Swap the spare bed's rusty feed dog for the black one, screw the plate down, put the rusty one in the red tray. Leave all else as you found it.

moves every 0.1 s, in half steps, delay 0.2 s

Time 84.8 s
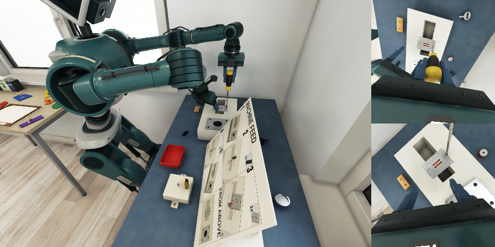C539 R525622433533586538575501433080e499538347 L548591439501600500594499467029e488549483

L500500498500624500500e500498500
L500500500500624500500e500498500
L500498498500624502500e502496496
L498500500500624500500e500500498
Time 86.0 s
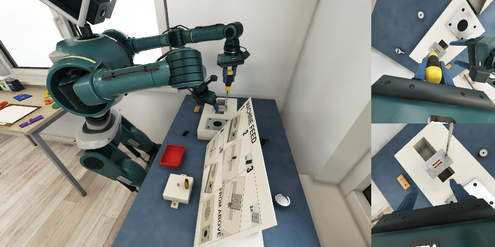C539 R526622433533586538575500433080e498538347 L548591439499600499401499485029e488548483

L500498502500624500500e500498500
L498498502500624500500
L500498500500626500500
L500502502500626500500
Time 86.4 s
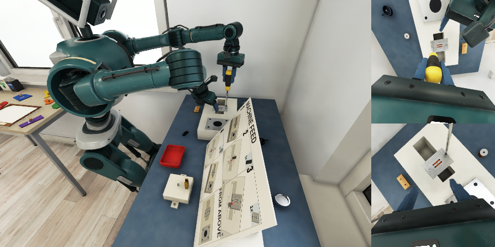C539 R525622433533586538574501433080e498539347 L548591439499600500426500568029e488547484

L502500502500624500500e498496500
L500500502500616500500e498494502
L500498500500574498500
L500498500500530500500
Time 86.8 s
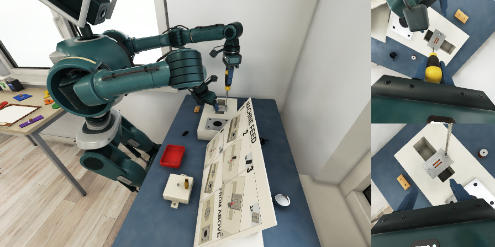C539 R525622433533586538574501433080e498539347 L547592439499600500506500600029e488548484

hold
hold
L500510500
L500520500500492500500
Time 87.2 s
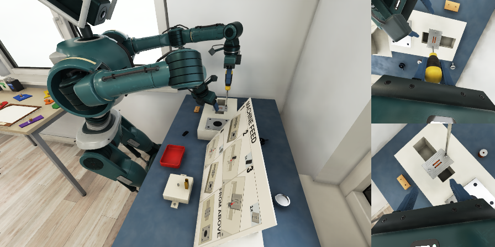C539 R526622433533586538574501433080e498539347 L547591439499600500528500596029e488547484

L498518500500450500500
L498508498500406500500
L498508498500380500500
L500508498500374500500e500500500
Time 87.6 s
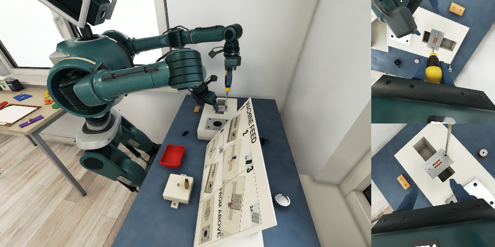C539 R525622433533586538575500433080e498539347 L547593439500600500506500600029e488548484

L500508498500374500500e500498500
L500508500498376502500e500502500
L500508500498376502500e500506500
L500508498498374502500e500506500
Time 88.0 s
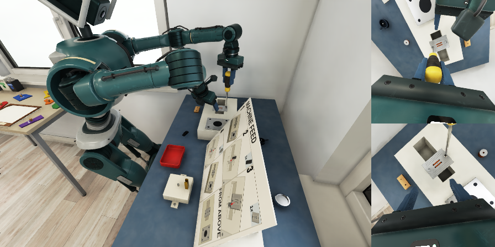C539 R525622433533586538575500433080e498539347 L547593439500600500427500569029e488548484

L500508498500372502500e500504498
L500508498500374500500
L502508498498374500500
L502508500498374502500
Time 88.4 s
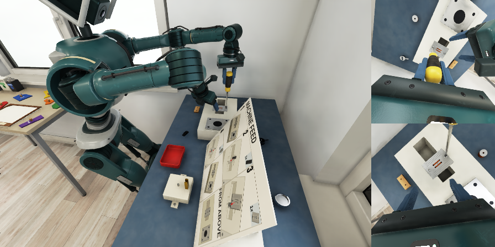C539 R525622433533586538575500433080e498539347 L548593439500600500401500487029e488548484

L502506500498374502500e500502498
L502506498498374500500
L500506498498374500500
L502506498498374500500
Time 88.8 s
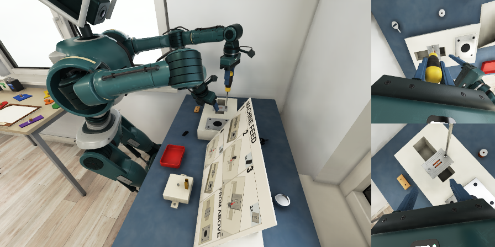C539 R525622433533586538575500433080e498539347 L548593439500600500448500415029e488549483

L502506498498374500500e500504500
L502506500498374500500e500500502
L502506500498374500500e498502504
L502506500498374500500e498504504
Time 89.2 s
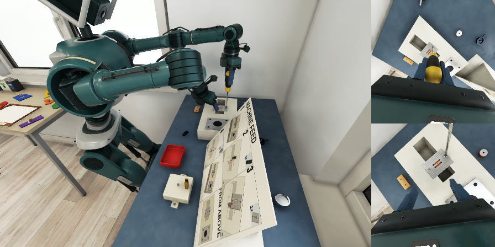C539 R525622433533586538574500433080e498539347 L548593439500600500533500406029e488549483

L500506500500374498500e502506502
L500506498500384498500e500504504
L502496500500424500500
L502488500498476500500
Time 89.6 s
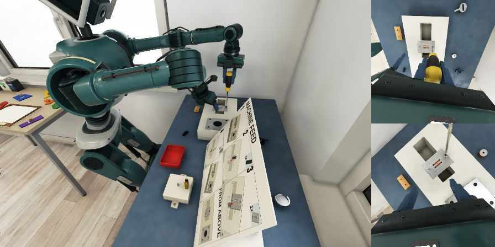C539 R525622433533586538575500433080e498539347 L548593439500600501594500466029e488549483

L502486498498542500500
L500492498500594498500
L500498498500620500500
L500502500500624500500e498496502
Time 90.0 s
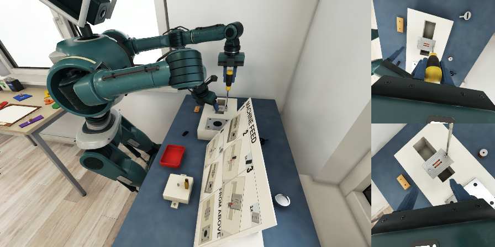C539 R525622433533586538575501433080e498539347 L548591439500600500594500467029e488549483

L498500500500624500500e500494502
L498498500500624500500e498496502
L500498498500624500500e498498500
L500500498500624500500e498498500
